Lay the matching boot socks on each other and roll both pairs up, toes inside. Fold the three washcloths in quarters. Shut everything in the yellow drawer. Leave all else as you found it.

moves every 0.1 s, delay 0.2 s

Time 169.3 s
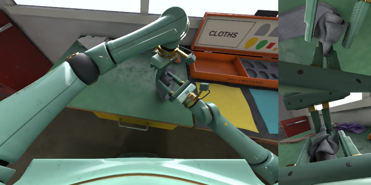C557 R527581327431488571572499570055e612592232 L525586330499600500427499432007e460549304 E500557

R499500500500500500484
hold
hold
hold
R500499499500500500484
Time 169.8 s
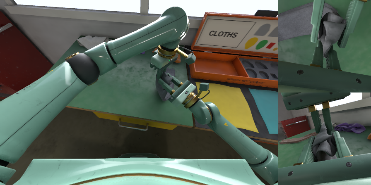C557 R527581327431488571572499570039e612592232 L525586330499600500427499432007e460549304 E500557

hold
hold
hold
R500500500500500500485
hold
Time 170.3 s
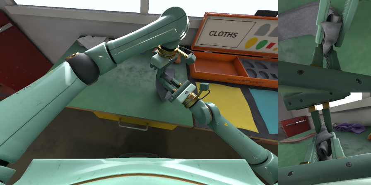C557 R527581326431488571572499570023e612592232 L525586330499600500427499432007e460549304 E500557

hold
hold
R499499499500500500491
hold
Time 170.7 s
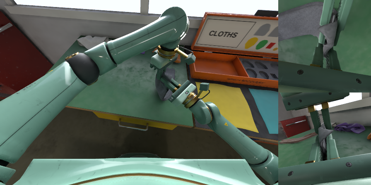C557 R527581327431488571572499569009e612592232 L525586330499600500427499432007e460549304 E500557

hold
hold
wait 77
L500499500500500500511
hold
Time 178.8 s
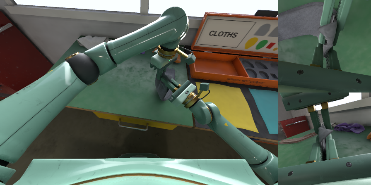C557 R527581327431488572572500569008e612592232 L525586330499600500427499432007e460549304 E500557

hold
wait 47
L500499500500500499530
L499497501
L497494503500500500536
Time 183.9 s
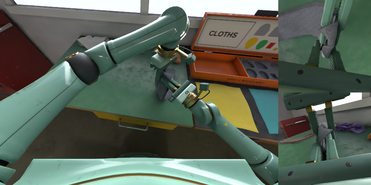C557 R527581327431488571572500569008e612592232 L525586330499600500427499432018e460549304 E500557

L493488506
L489484508500500500514e494491503
L485483510498500498500e489493504
L482484511495499495511e484495504
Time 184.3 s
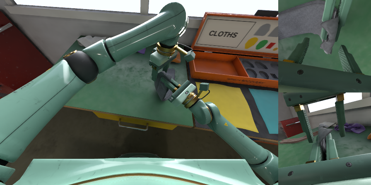C557 R527581327431488571572500569008e612592232 L524584331499600500427499432065e459547305 E500557

L479487510493498493500e480498505
L477488510493498493510
L476491508493498493500
L476492507492499492503
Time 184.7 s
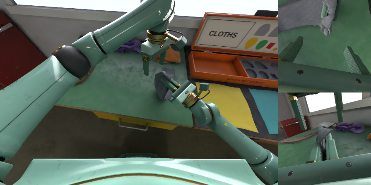C557 R527581327431488571572499569008e612592232 L516577336506600494428500431090e452545307 E500557

L474495505492499493500
L473497504494498494503
L473498503494498494500
L473499503494499494503
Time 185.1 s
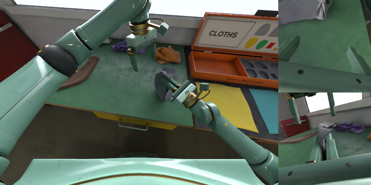C557 R527581326431488571572500569008e612592232 L506574339517597483429500429103e442545307 E500557

L472499502494499494500
L473500501494499494500
L478499501495499495500
L485499501496499497500
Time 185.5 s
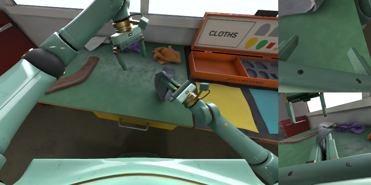C557 R527581326431488571572500569008e612592232 L495574340526594476431501428109e431547306 E500557

L492499501
hold
hold
hold
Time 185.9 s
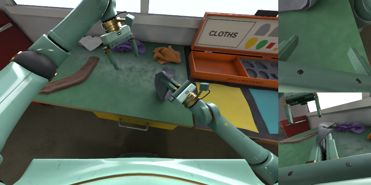C557 R527581327431488571572499569008e612592232 L488574340531591471432500427109e426548305 E500557

hold
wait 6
R501500501495499506500
R501499503490498512500
R501499503488498514500
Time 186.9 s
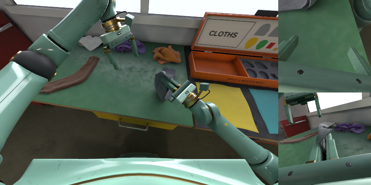C557 R527581327431488571572500570008e612592232 L488574340531591471432500427109e426548305 E500557

R500499501488498513500
R500499500488498513500
R500499500487497513500
R500500501487497513500
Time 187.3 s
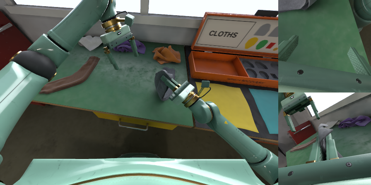C557 R527581328431487571567526569008e612592233 L488574340531591471432500427109e426548305 E500557

R499500501488497513500
R499499500488497514500
R499499499487497513500
R500499499487498513500
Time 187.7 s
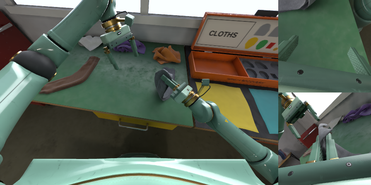C557 R527581328431487571557551565008e612591234 L488574340531591471432500427109e426548305 E500557

R500499500488498513500
R499499501488497513500
R499500501487497513500
R499500500487498513500
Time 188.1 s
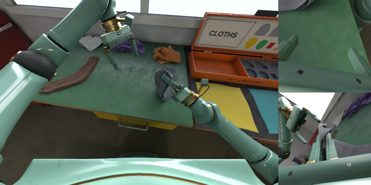C557 R527581328431487571543571555008e612592234 L488573340531591471432500427109e426548305 E500557

R499499499487498513500
R500499500487497514500
R500500500488497514500
R500500500488498513500
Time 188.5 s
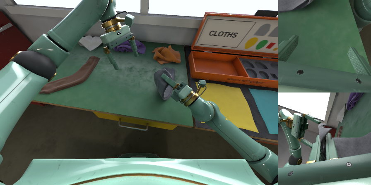C557 R527581328430487571526587541008e612592234 L488573340531591471432500427109e426548305 E500557

R499499500487498513500
R499499500487497513500
R499500500487497513500
R500500500487497513500
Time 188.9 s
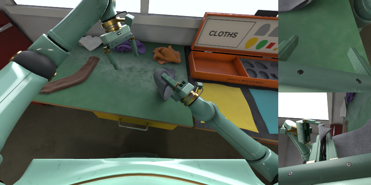C557 R527581329430487571507597524007e612592234 L488573340531591471432500427109e426548305 E500557

R499499500488498513500
R499499500488498513500
R500500500487497513500
R500500500487497513500
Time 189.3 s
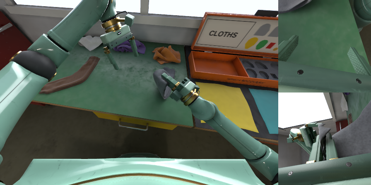C557 R526581329430487570487599506007e612591235 L488574340531591471432500427109e426548305 E500557

R500500500487498513500
R499500500487498513500e499501500
R499499500487498513500
R500499500487497513500e502498502
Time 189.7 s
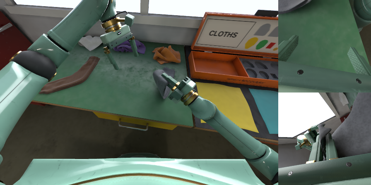C557 R526581329430487570469594487007e612591235 L488574340531591471432500427109e425548305 E500557

R500499500487497513500
R499499500488498513500e492507495
R499499500487498513500e483514489
R500500500487498513500e482514489
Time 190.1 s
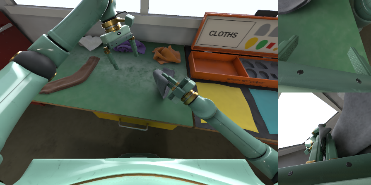C557 R526581330430487570454583468007e613591236 L488574340531591471432500427109e425548305 E500557

R500500500487498513500
R500500500487498513500
R500500500487497513500
R499499500487497513500
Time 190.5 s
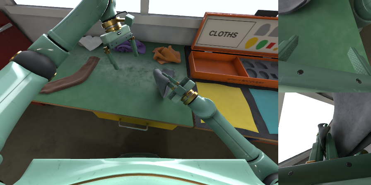C557 R526581330430487570441565452007e606596232 L488574340531591471432500427109e426548305 E500557

R499499500487498513500
R499499500487498513500
R499500500487497513500
R500500501487497513500
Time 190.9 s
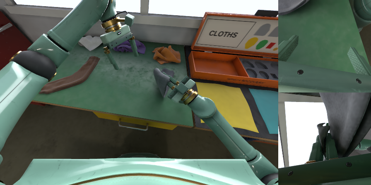C557 R526581330430487570432543440007e604597231 L488573340531591471432500427109e426548305 E500557

R500500500487498512500
R500499500487498513500
R500499500488498513500
R500500500487498513500
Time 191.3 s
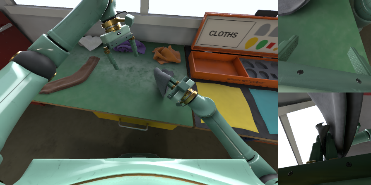C557 R526581330429488570429517431007e602599231 L488574340531591471432500427109e426548305 E500557

R500500500487498512500
R499499500487498512500
R499500500487497513500
R499500500487497513500
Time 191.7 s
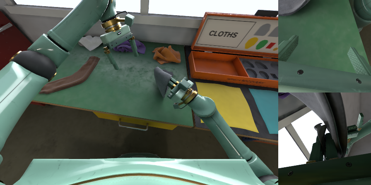C557 R526581331429488570431491428007e600600230 L488573340531591471432500427109e426548305 E500557

R500500500487498513500e492504497
R500499500487498513500
R500499500487498513500
R499500500487498512500
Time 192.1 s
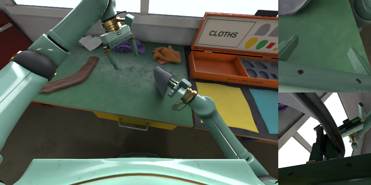C557 R525581331429488570437465430007e598601229 L488574340531591471432500427109e425548305 E500557

R500500501487498511500
R500499500492498508500
R500499500
hold
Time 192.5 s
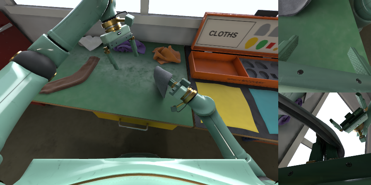C557 R525581331429489569447443437007e596602229 L488574340531591471432500427109e426548305 E500557

hold
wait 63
R499500499494499504500
R497500498488498509500
R497499498487498512500
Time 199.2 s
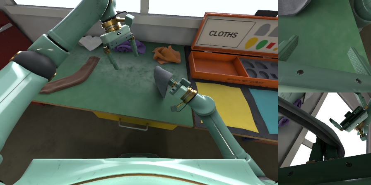C557 R525581331429488569448442437007e595602229 L488574340531591471432500427109e426548305 E500557

R498499499487498512500
R499499500487498512500
R499499500487497512500
R499500500487497512500
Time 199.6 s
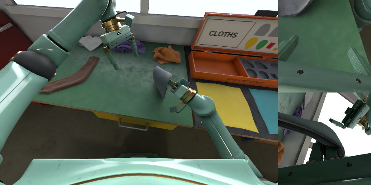C557 R524582331428490569460425447007e593603228 L488574340531591471432500427109e426548305 E500557

R499499500487498511500
R498499500487498511500
R498499500487498512500
R499500500487498512500
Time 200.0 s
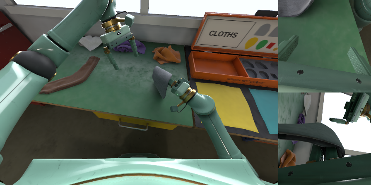C557 R524582331427491568475411462007e591604228 L488574340531591471432500427109e426548305 E500557

R499500500486497512500
R499499500487497511500
R499499500487498511500
R499500500487498511500
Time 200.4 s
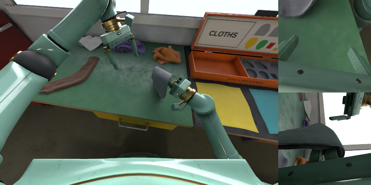C557 R523582331427492567493402480007e588605228 L488574340531591471432500427109e426548305 E500557

R498500500487498512500
R498500500487498512500e489503500
R499500500486498511500
R499499500486498511500
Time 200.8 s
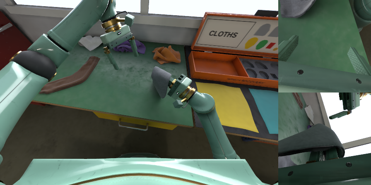C557 R523582331426492566509400499007e585606229 L488574340531591471432500427109e426548305 E500557

R499499501487498511500
R499499501487498511500
R499500500486498511500
R499500500486498511500
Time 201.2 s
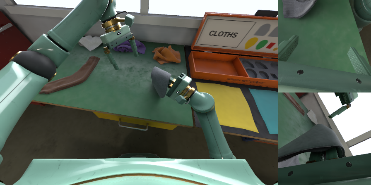C557 R522582331425493566525405518007e581607229 L488574340531591471432500427109e426548305 E500557

R498500500487498511500
R499499500487498511500
R499499500486498511500
R499499500486498511500
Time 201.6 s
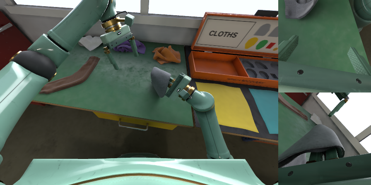C557 R521582332424494565538415537007e578608229 L488573340531591471432500427109e426548305 E500557

R498499500486498511500
R499499500487498511500
R499499501487498511500
R499500501486498511500
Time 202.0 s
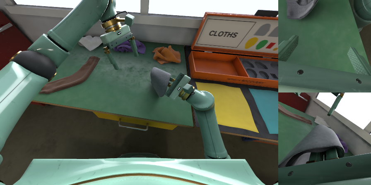C557 R521582332423495564549432554007e576609230 L488574340531591471432500427109e426548305 E500557

R498500500486498511500
R498499499486498510500
R499499500486498510500
R499499500486499510500
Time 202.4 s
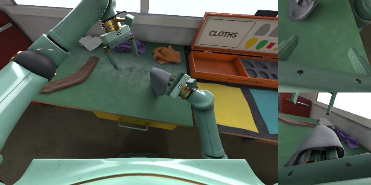C557 R520582332422495562557453567007e573609230 L488574340531591471432500427109e426548305 E500557

R499500500486499511500
R499499499486498511500
R499499500486498511500
R498500500486498510500
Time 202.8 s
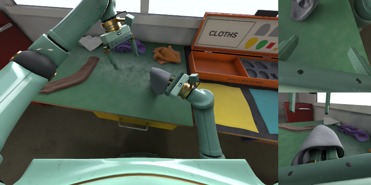C557 R520581332421496562561476576007e570609231 L488574340531591471432500427109e426548305 E500557

R498500500486499510500
R499500500486499510500
R499499501486499510500
R498499500486498511500
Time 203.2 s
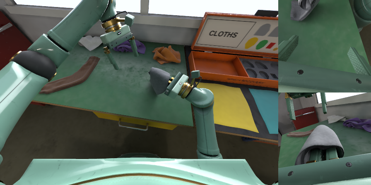C557 R519581332420497560560502580007e567610231 L488574340531591471432500427109e426548305 E500557

R499500500487498510500
R499500500492499506500
R500499500
R500499499499500500500
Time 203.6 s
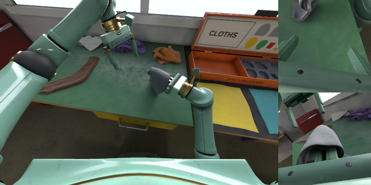C557 R519581333419497559556526578007e564610232 L488574340531591471432500427109e426548305 E500557

hold
hold
hold
Re518499500
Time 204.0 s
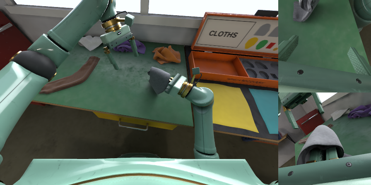C557 R519581333419498559556529577007e564610232 L488574340531591471432500427109e426548305 E500557

Re539496501
Re551493504
R500500499500500501500e553489507
R500500499e551485509
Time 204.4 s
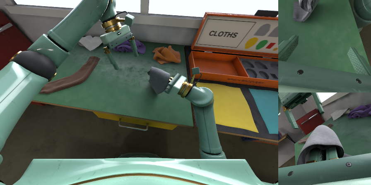C557 R519581333419498559556529577007e571609233 L488574340531591471432500427109e426548305 E500557

Re549481512
Re546478515
Re543476518
Re540473520
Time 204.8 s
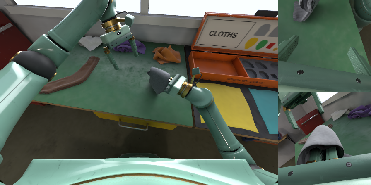C557 R519582333420497559556530577007e593603237 L488574340531591471432500427109e426548305 E500557

Re535471521
Re530471521
R500499499498500501500e522476517
R501499500493499506500e512486510
